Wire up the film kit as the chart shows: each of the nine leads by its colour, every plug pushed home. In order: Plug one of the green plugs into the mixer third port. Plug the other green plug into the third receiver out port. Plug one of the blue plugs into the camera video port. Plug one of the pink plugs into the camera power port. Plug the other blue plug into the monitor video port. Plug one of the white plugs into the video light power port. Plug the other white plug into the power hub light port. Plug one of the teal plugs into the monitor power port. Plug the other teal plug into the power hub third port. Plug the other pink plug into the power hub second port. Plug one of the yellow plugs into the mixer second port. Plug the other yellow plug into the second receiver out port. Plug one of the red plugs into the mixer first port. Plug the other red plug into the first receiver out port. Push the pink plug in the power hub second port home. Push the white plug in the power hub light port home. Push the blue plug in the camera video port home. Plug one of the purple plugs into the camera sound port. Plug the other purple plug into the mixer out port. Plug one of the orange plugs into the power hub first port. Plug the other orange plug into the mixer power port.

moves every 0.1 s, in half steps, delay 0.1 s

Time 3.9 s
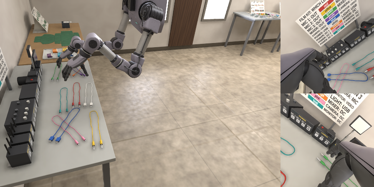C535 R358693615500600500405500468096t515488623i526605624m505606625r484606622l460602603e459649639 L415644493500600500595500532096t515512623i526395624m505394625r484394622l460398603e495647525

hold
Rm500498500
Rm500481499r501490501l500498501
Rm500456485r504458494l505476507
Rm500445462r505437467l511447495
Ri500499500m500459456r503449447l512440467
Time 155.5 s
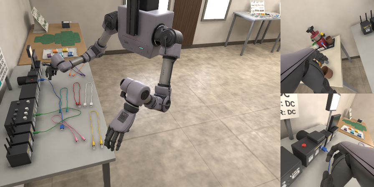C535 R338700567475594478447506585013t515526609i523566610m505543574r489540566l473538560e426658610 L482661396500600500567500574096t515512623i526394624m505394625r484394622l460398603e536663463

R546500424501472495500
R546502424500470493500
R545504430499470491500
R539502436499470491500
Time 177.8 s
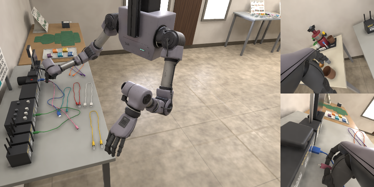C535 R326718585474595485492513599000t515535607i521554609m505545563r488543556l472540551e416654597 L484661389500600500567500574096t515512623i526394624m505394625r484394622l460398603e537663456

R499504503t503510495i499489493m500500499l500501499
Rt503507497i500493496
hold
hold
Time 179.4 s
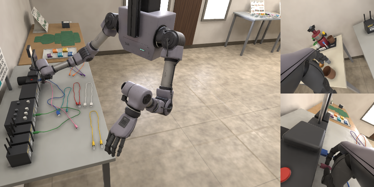C535 R319718585483598487490511599001t517534608i522554610m505545563r488544555l472541550e409652585 L484661389500600500567500574096t515512623i526394624m505394625r484394622l460398603e537663456

R500500500502500499500
hold
hold
hold
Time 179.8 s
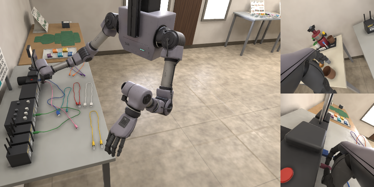C535 R319718584483598488490510599001t517534608i522554610m505545563r488544555l472541550e409652584 L484661389500600500567500574096t515512623i526394624m505394625r484394622l460398603e537663456

R503502498
R504504495
R502504496
hold
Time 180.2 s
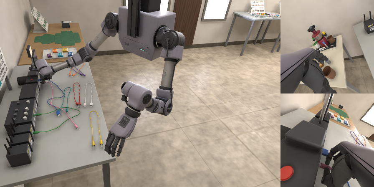C535 R320718584484598488490510599001t517534608i522554610m505545563r488544555l472541550e409652584 L484661389500600500567500574096t515512623i526394624m505394625r484394622l460398603e537663456

Rt501507497l500499500
hold
hold
hold
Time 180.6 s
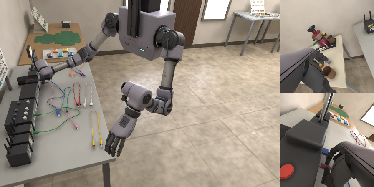C535 R320719584483598488490510599001t516534608i522554610m505545563r488544555l472540550e409652584 L484661389500600500567500574096t515512623i526394624m505394625r484394622l460398603e537663456

R497500499
hold
R496498498
R496498498
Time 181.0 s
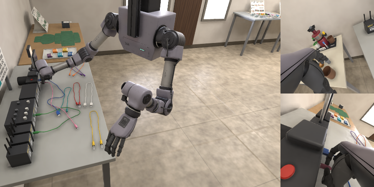C535 R319718584484598488490510599001t516534608i522554610m505545563r488544555l472540550e408652583 L484661389500600500567500574096t515512623i526394624m505394625r484394622l460398603e537663456

R495498499
hold
R496500498
R495500499
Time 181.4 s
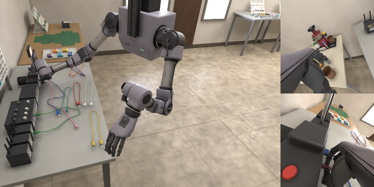C535 R319718583484598488490510599001t516534608i522554610m505545563r488544555l472540550e408652582 L484661389500600500567500574096t515512623i526394624m505394625r484394622l460398603e537663456

hold
R495498499t501508497i499491494
R495500499t501510496i499489493
Rt502512495i499488492
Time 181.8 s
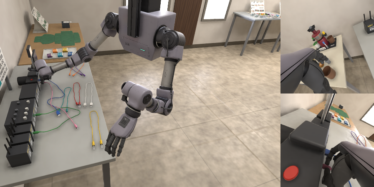C535 R318719583484598488490510599000t515534608i522554610m505545563r488544555l472540550e407652582 L484661389500600500567500574096t515512623i526394624m505394625r484394622l460398603e537663456

R499498498t503515493i499485489
hold
hold
hold
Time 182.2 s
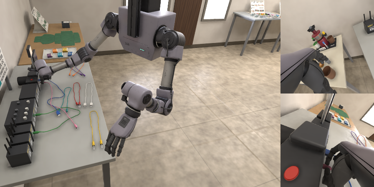C535 R318718583484598488490510599000t515535608i522554610m505545563r488544555l472540550e407652582 L484661389500600500567500574096t515512623i526394624m505394625r484394622l460398603e537663456

hold
hold
Rt504517491i499483487
hold
R496498498
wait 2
R494498497
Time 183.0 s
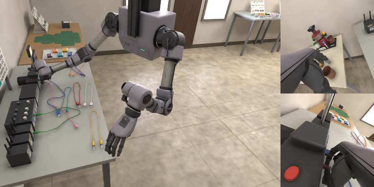C535 R318718583484598488490510599000t515535608i522554610m505545563r488544555l472540550e407652582 L484661389500600500567500574096t515512623i526394624m505394625r484394622l460398603e537663456

hold
R492496498
R492498498
R491498496
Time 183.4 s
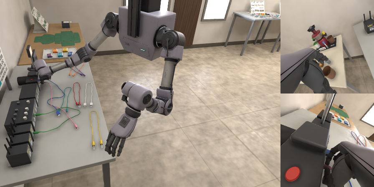C535 R318718583484598488490510599000t515535608i522554610m505545563r488544555l472540550e407651581 L484661389500600500567500574096t515512623i526394624m505394625r484394622l460398603e537663456

R491496496
R491496496
R488496495
hold
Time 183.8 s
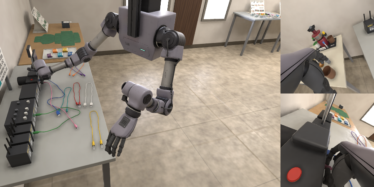C535 R317718583484598488491510599000t514535607i522554609m505545563r488544555l472540550e406651580 L484661389500600500567500574096t515512623i526394624m505394625r484394622l460398603e537663456

R488496495498498501500
R488496495
R487496494
R484496493
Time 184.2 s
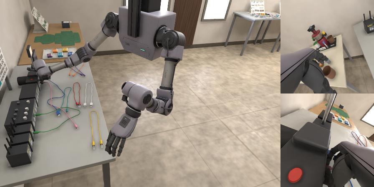C535 R317718583484598488490511599000t514535607i521554609m505545563r488544555l472540550e406651579 L484661389500600500567500574096t515512623i526394624m505394625r484394622l460398603e537663456

hold
R487498494
R484498493
hold
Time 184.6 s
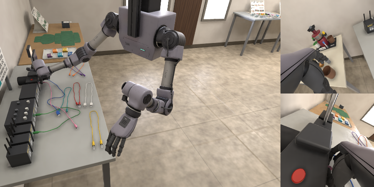C535 R316718583484598488490510599000t513535607i521554609m505545563r488544555l472540550e405650578 L484661389500600500567500574096t515512623i526394624m505394625r484394622l460398603e537663456

R496496498
hold
hold
hold
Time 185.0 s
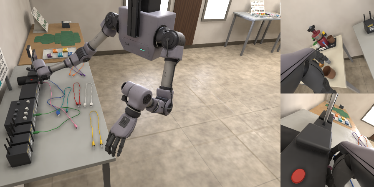C535 R316718583483598488490511599000t513535607i522554609m505545563r488544555l472540550e405650579 L484661389500600500567500574096t515512623i526394624m505394625r484394622l460398603e537664456

R495498496500500500500
hold
hold
R501498497
hold
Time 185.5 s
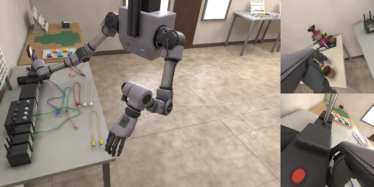C535 R316718583483598488490511599000t513535607i522554609m505545563r488544555l472540550e406651579 L484661389500600500567500574096t515512623i526394624m505394625r484394622l460398603e537663456

R501498497
R502498496t504516491i499483488
hold
hold
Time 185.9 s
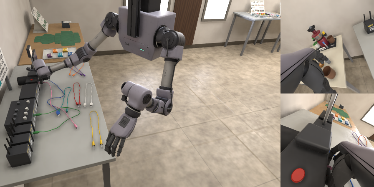C535 R316718583483598488490511599000t514535608i522554610m505545563r488544555l472540550e406651580 L484661389500600500567500574096t515512623i526394624m505394625r484394622l460398603e537663456

hold
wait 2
R500500500
hold
hold
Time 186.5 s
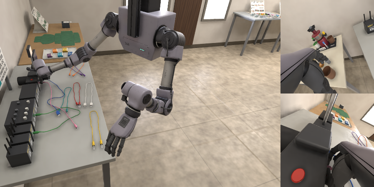C535 R316718583483598488490511599000t514535608i522554610m505545563r488544555l472540550e406651580 L484661389500600500567500574096t515512623i526394624m505394625r484394622l460398603e537663456

hold
R501500497t502510495i499489493
Rt500502499i500498499
Rt500499500i500501500
hold
Rt500498500
Ri500501500
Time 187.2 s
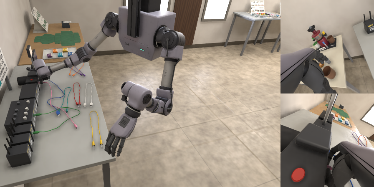C535 R316718583483598488490511599002t514534608i522556610m505545563r488544555l472540550e406651580 L484661389500600500567500574096t515512623i526394624m505394625r484394622l460398603e537663456

Rt500495500i500504500
Rt501494500i501509499m500499505r500498504l500499504
Ri501510499m500499506r500497506l501497505
Rt501499501i501509500m500500506r500498507l501498506
Ri501508501m500500506r500499506l500499505
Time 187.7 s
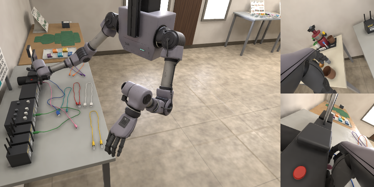C535 R316718582483598488490511599010t515528608i522562608m505544568r488541560l473538554e406651579 L484661389500600500567500574096t515512623i526394624m505394625r484394622l460398603e537663456

Rm500499505r500499504l500500504
Rt501500500i501506502m500499504r500499503
hold
Ri500506503r500500501
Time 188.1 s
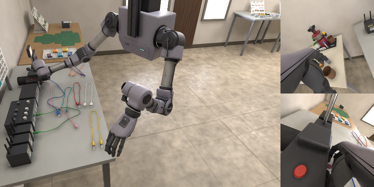C535 R316718582483598488490511599010t515529609i522564608m505544573r489540565l473537559e406651579 L484661389500600500567500574096t515512623i526394624m505394625r484394622l460398603e537663456

hold
hold
R499494510498502504500i501505503
R502486511497504506500
